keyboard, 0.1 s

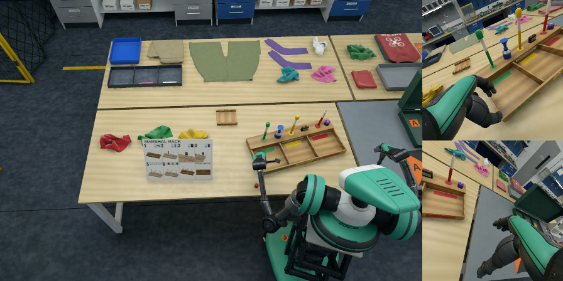R 967 1469 822, 0 100 0, 30 0 95, 96, tips 15 -12 123, 21 106 124, 4 106 125, -13 107 122, -28 104 102. L 329 1586 841, 29 96 2, 6 1 -100, 43, tips 15 -18 125, 24 -76 125, 7 -76 125, -10 -40 66, -21 -40 59. Base. Camera 1725, 0 84 53, 100 0 0

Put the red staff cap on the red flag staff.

L> a7 f13 s13 e1 z2 thumb 0 1 0
